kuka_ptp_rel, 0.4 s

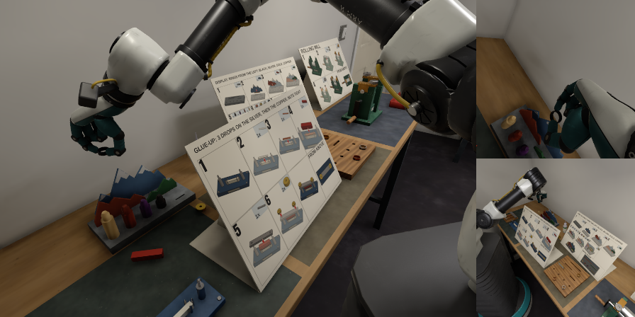R joints -26 127 114 51 -37 96, 529 -427 1090, 9 -8 -99, 91 -40 11, 11, tips 17 26 107, 19 60 108, 6 44 68, -10 41 61, -21 40 55. Torso joints 361. Base. Camera 331 73 1345, -13 -84 -52, -98 18 -4

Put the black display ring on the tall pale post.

PTP_REL {A1 -4.49, A2 2.83, A3 -2.42, A4 -1.28, A5 3.97, A6 3.12}
GRIP(7.2)
SET_thumb({thumb_x -0.9, thumb_y 1.2, thumb_z -1.5})
SET_base({forward -0.2, left 0.1, turn_left -0.05})
